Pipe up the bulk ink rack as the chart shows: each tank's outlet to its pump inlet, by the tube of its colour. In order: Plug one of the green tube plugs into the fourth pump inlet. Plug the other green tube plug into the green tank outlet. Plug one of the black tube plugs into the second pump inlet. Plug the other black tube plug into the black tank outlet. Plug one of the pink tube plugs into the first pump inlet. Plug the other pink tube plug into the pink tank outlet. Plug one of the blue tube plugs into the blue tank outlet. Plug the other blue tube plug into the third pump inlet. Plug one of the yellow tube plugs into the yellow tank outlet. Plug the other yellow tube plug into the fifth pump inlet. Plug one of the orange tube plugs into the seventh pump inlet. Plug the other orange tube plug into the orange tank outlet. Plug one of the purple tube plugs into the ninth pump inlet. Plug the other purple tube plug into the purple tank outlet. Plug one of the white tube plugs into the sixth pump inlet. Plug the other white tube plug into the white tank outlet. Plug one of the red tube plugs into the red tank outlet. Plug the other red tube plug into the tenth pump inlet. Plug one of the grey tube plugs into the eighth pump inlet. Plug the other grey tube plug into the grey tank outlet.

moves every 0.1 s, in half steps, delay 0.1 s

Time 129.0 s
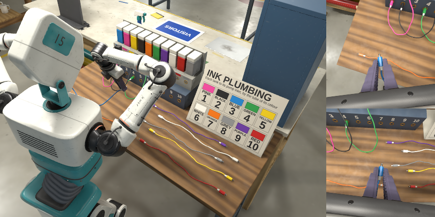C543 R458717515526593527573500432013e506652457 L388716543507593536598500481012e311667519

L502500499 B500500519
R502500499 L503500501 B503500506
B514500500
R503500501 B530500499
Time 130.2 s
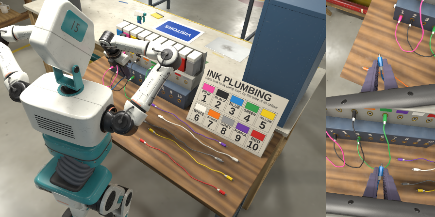C543 R461716539524593529577500436013e512652485 L391716564505593537599500485012e314667535

hold
hold
hold
hold
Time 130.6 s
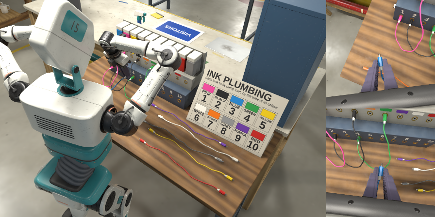C543 R461716539524593529577500436013e512652485 L391716564505593537599500485012e314667535

hold
R496498506 L497500504
R489496514 L494500510
R480494527500498500500 L488502521500502500500
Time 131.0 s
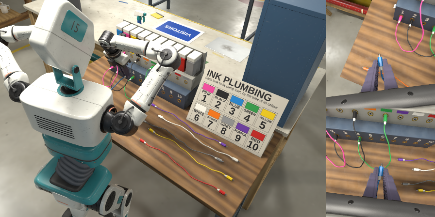C543 R461716540524593529576500436013e511652485 L391716565505593537599500485012e314667535

R473494540500496500500 L484504532500504500500
R471494554 L481504543500506500500
R472496562502496499500 L478504551500508500500
R477504567 L480506554502512499500
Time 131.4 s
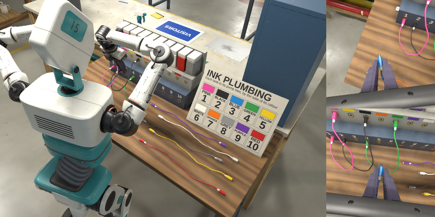C543 R455715550524593529578500437013e505653491 L387717572507593536598500482012e311670534

R480510569 L482506555502514499500
R484518568501498502500 L483508557500516500500
R488526568 L486508558500518500500
R497536563503498501500 L489508556502518499500
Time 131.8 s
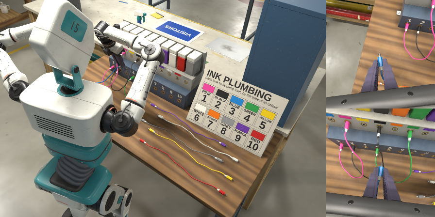C543 R451718565523593529579500438013e495657499 L383719585511593535595500470012e308674534

R504544558 L491508551503516501500
R506552550502498499500 L494508543503514501500e504502503
R508558545 L497506535502514499500
R507562539 L498504528502512499500
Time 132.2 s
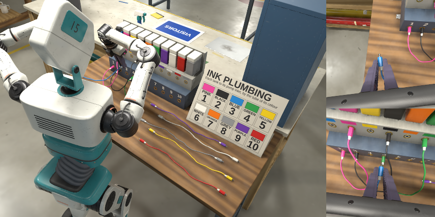C543 R451729577523593529579499439013e490664505 L381721596515593534591500459012e308677535

R502564532e491530518 L499504521500508500500
R500566527 L502502514500506500500
R496564524 L504502509500504500500
R492558524
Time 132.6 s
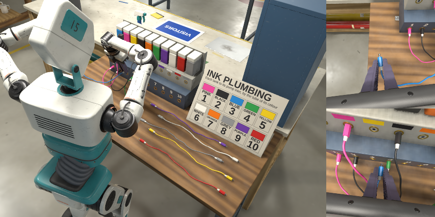C543 R452743584523593529579499439013e488672509 L381721600518593533588500453012e309677536

R488546521
R484534517
R483522515
R487512511
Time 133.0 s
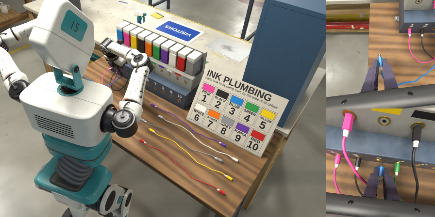C543 R449752589523593530579500439013e483679512 L382721600518593533588500453012e310677536

R492508506
hold
R499500503
hold
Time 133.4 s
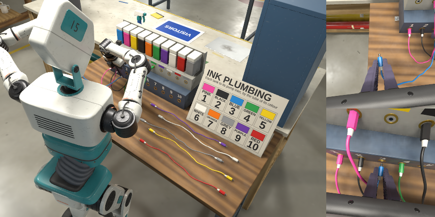C543 R448754590523593530579500439013e480681513 L382721600518593533588500453012e310677536

hold
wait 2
R503500501
R504500505 L500500500500502500500
R507500505
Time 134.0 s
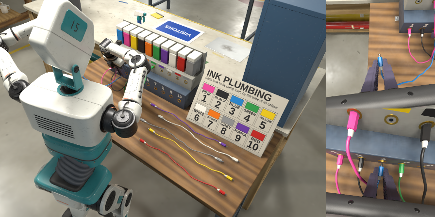C543 R448754590523593530579500439013e480681513 L382721600518593533588500452012e310677536

R505500506
R508500507
R507500505
R508500507
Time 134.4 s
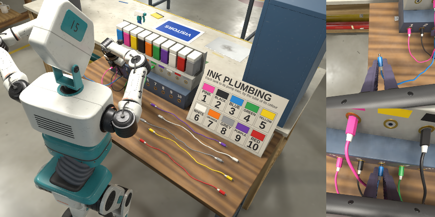C543 R449754592523593530580500439013e480682513 L382721600518593533588500452012e309677536

R511500508
R511502510
R512502512
R513502514
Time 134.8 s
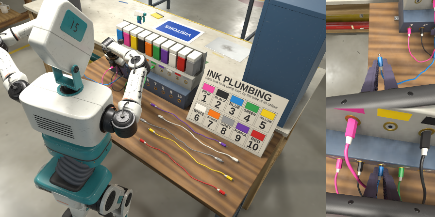C543 R449754592522593529580500440013e480682513 L381721600518593533588500452012e309677536

R514500515
hold
hold
hold
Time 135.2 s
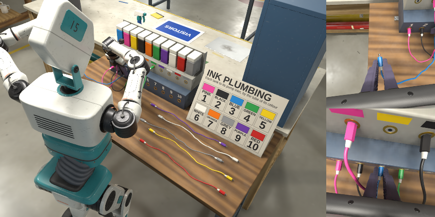C543 R450754593522593529580500439013e479683513 L382721600518593533588500452012e309677536

R507500505
R504500503502500499514
R503500501502500499513
hold
hold
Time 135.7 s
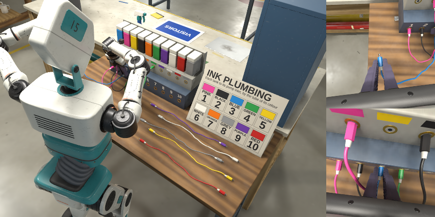C543 R450754593522593529580500440013e479683513 L382721600518593533588500452012e310677536

hold
hold
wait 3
R498492496
R495480494
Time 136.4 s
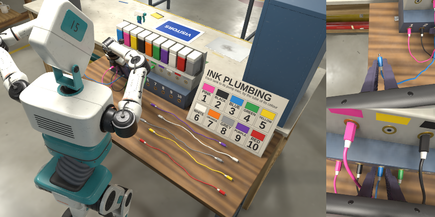C543 R450754593523593530580500439026e479683513 L382721600518593533588500452012e310677536

R490464489
R487448482
R488434475 L502500499
R489426472 L503500501
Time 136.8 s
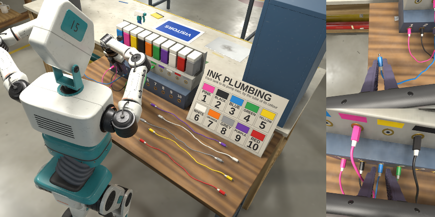C543 R449746591523593530580500440026e480678512 L382721600518593532588500452012e310677536

R493424468500502500500 L507500501
R501426464 L509500500
R513432458498504501500 L513500500500502500500
R527436454 L519500502500504500500
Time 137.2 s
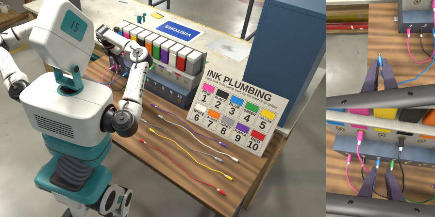C543 R447730584523592530579500439026e483668508 L383721600518593532588500452012e310676537

R539444452500504500500 L525502501500504500500
R548454452500506500500 L528502502500504500500
R555464449497508499500e550470460 L531504505500504500500
R559472447497508499500 L536504505500504500500
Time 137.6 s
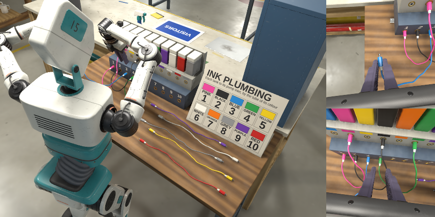C543 R455717573524592530577501436026e494660501 L388722601519593532586500449012e314676539

R563476447498508501500 L540504505502504499500
R566480448498508501500 L545502505502504499500
R567484450497508499500 L546504507500504500500
R566490453497510499500 L545506510500504500500
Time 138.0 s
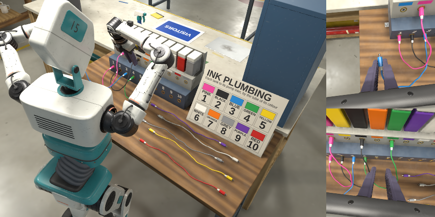C543 R469711562525593528573501432026e507656491 L397723602520593532585500447012e320675543

R565492455500510500500 L547508511500506500500
R567494454500510500500 L550508511502506499500
R570498451497510499500e546502449 L555508513502504499500e545492516
R571504448497512499500 L558510519500504500500
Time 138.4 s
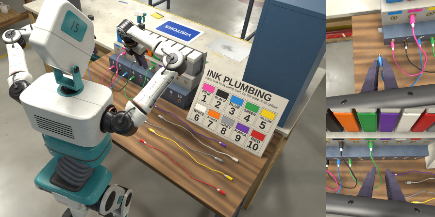C543 R484709551527593527568501427026e519656481 L408724604521593531582500443012e329674547

R570508451498512501500 L564512522500504500500
R567508454500512500500 L569514524501504497500
R553506463499510498500 L564512527502504499500
R535506472497508499500 L553510528
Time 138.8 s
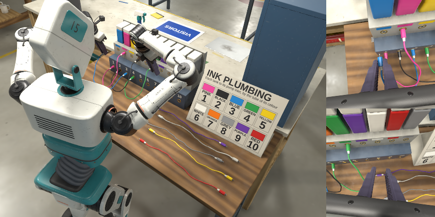C543 R499711540529593524562501421026e530659469 L422727609522593530581500441012e342674551

R523504482 L542508527
R514502491500502500500 L531506523
R506500495 L519502515
L509500509
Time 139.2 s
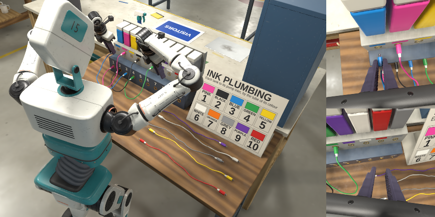C543 R505711536530593522559500419026e533661465 L431729615522593529580500440012e355676553

L503500505
hold
hold
hold
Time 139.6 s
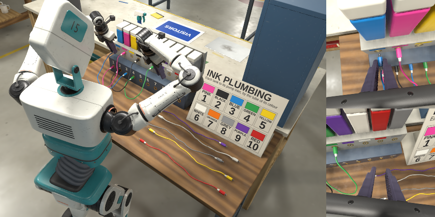C543 R505711536530593522559500419026e533661464 L433729616522593530580500440012e356676553

L500498504
L502498508
L504500509
L504500509
L504498509
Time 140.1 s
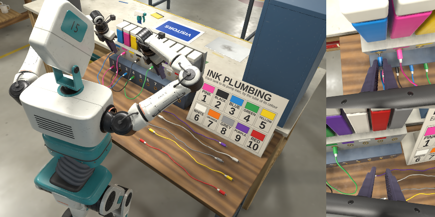C543 R505711536530593522558500419026e533661464 L433729617522593530580500440012e358676553

L506498508
L506500508
R501500502 L506500508
L507500510
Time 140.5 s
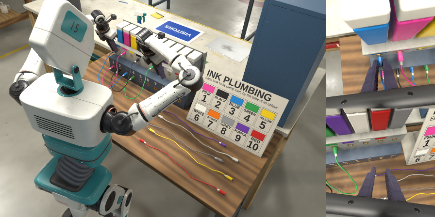C543 R505711536530593522559500419026e533661464 L434729619522593529580500440012e360676553

L509500514
L511500514
L512500516
L511500514
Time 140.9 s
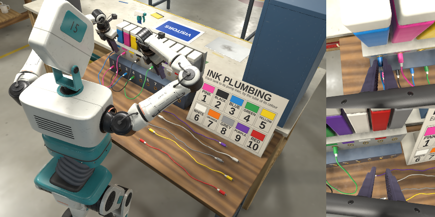C543 R505711536530593522559500419026e533661464 L435729620522593529580500440012e363677553

hold
hold
L503500505
L500500500503500496515
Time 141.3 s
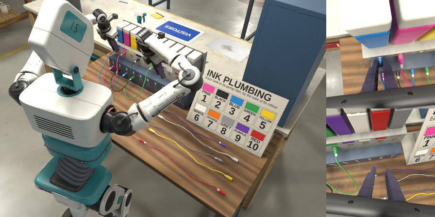C543 R505711536530593522559500419026e533661464 L435729620521594528580500440012e364677553

L499500498503500496513
hold
hold
hold
